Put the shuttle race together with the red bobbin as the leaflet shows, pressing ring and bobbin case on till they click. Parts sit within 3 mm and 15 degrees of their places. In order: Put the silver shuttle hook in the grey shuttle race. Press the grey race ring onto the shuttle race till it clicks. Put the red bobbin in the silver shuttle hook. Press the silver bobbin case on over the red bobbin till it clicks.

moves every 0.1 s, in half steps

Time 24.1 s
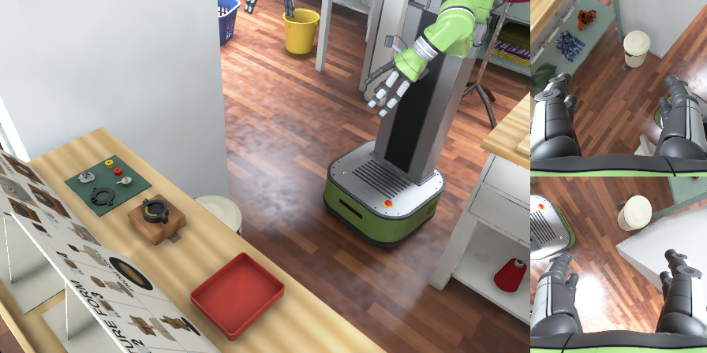C543 R505644610488596475407480471126t518426647i518574647m482574647r482426647e577622645 L573651492441581498515514598126t518574647i518426647m482426647r482574647e646638550

R501498502 L501498502
B501500500
R503500501 B505502500
B511503501
B516505502
B521506502
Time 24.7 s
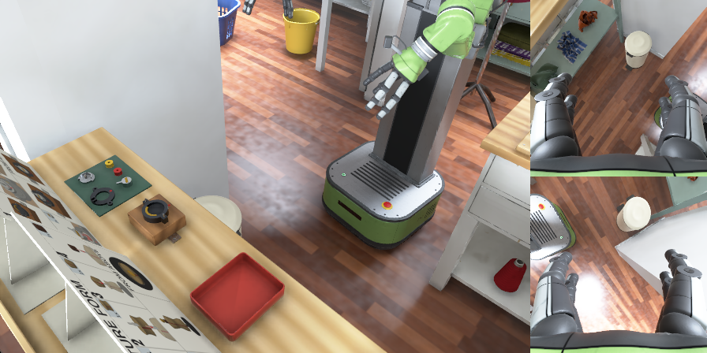C543 R503644607488596475407480470126t518426647i518574647m482574647r482426647e575622641 L571651489441581497514514598126t518574647i518426647m482426647r482574647e644638547

B526508502
B531509503
L502500499 B535511503
B540512503
B544513504
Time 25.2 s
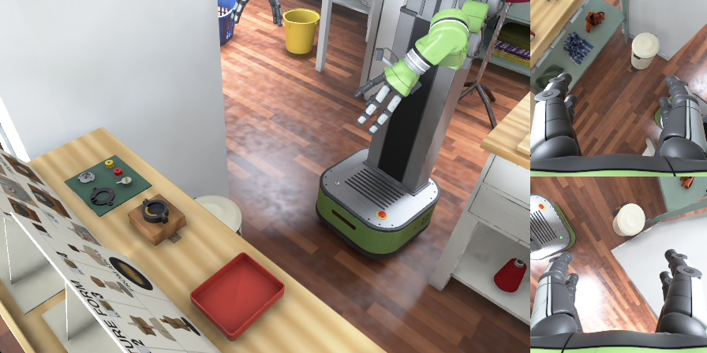C543 R493645590488596475407480469126t518426647i518574647m482574647r482426647e565622625 L562651474441581497513514598126t518574647i518426647m482426647r482574647e635638532

B547514505
B550515505
B553516505
B556517505
B558518505
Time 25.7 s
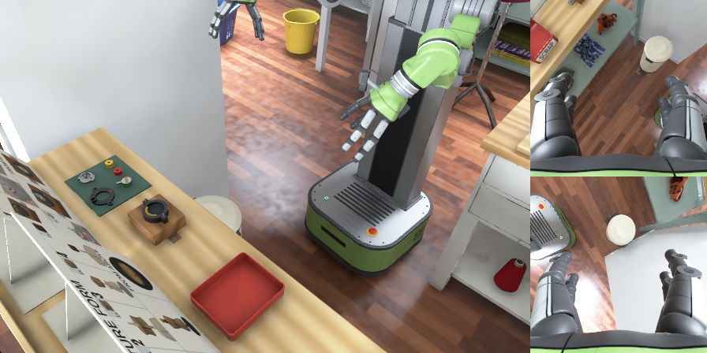C543 R478645564489596475407480468126t518426647i518574647m482574647r482426647e549622600 L549651448441581496512514598126t518574647i518426647m482426647r482574647e621638508

B559518505
B560518505
B561519505
B562519506
B561518506
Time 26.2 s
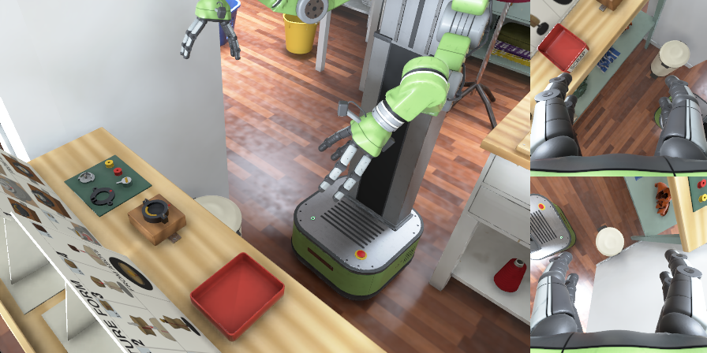C543 R461645532489596474408480466126t518426647i518574647m482574647r482426647e531622570 L535651418441581495510514599126t518574647i518426647m482426647r482574647e605638479

B561518505
B559518505
B558518505
B555517505
B553516505
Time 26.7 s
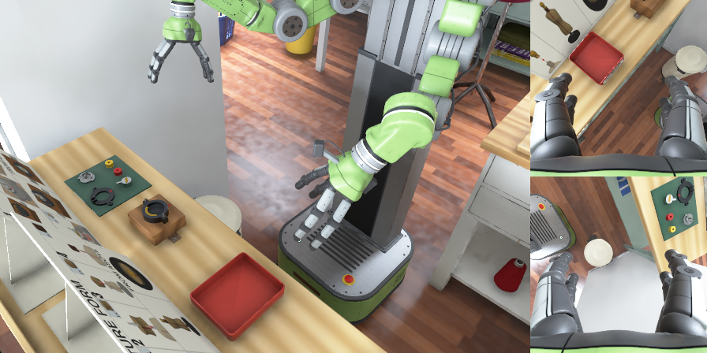C543 R445645501490596474409480464126t518426647i518574647m482574647r482426647e515622541 L521651388441581493508514599126t518574647i518426647m482426647r482574647e590638451

B550515505
B547514504
B543513504
R502498503 B540512504
B535511503
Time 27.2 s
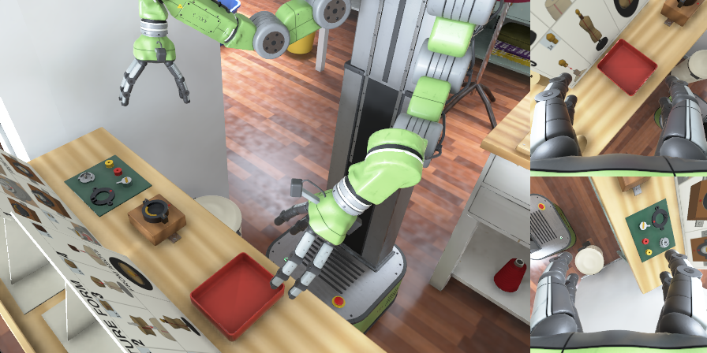C543 R433645477490596474409480463126t518426647i518574647m482574647r482426647e502622517 L510651365442581493506514599126t518574647i518426647m482426647r482574647e579638429

B530509502
B526508502
B521506502
B516505502
B510503501
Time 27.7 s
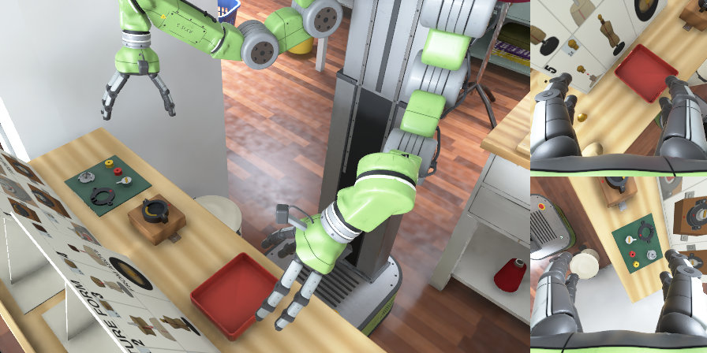C543 R427645464490596474410481462126t518426647i518574647m482574647r482426647e496622505 L505651353442581492506514599126t518574647i518426647m482426647r482574647e573638418

B505501500
hold
hold
hold
hold
